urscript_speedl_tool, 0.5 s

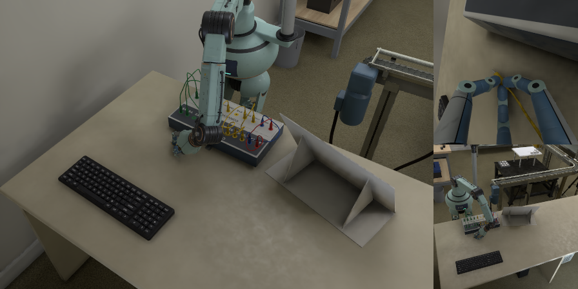R -156 1140 1102, -50 73 46, 55 68 -49, 9, tips 0 -19 147, 10 -3 141, -7 -3 141. Base. Camera 1147, 0 71 70, 100 0 0

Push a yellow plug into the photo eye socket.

speedl(in_tool([0.000, -0.081, -0.099, -0.39, 0.43, 0.59]), a=5)
rq_move(242)
set_thumb([0.000, 0.000, 0.000])
set_index([0.000, 0.000, 0.000])
set_middle([0.000, 0.000, 0.000])
set_base([0.000, 0.000, 0.000])
